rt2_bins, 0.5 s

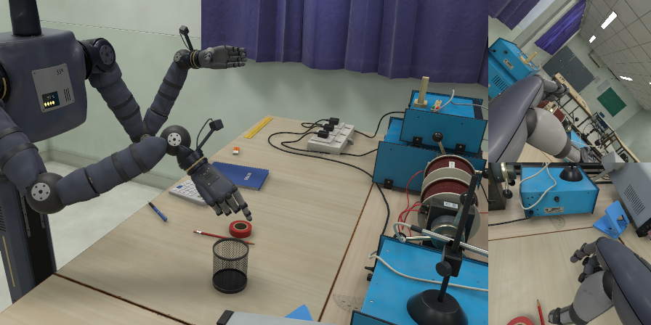R 701 -31 998, 28 43 -86, 84 -55 0, 54, tips 15 0 124, 15 94 125, 6 43 74, -10 40 66, -22 39 60. L 460 379 1276, 65 -76 7, -74 -65 -20, 96, tips 15 12 123, 21 -106 124, 4 -106 125, -13 -107 122, -28 -104 102. Camera 1075 -887 1539, -35 84 -41, 91 40 4

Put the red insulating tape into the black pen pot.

0 108 192 83 128 126 185 102 128 128 128 128 128 128 128 128 128 128 128 128 128 128 128 128 128 128 128 128 128 0 128 128 128 128 128 128 128 128 128 128 128 128 128 128 128
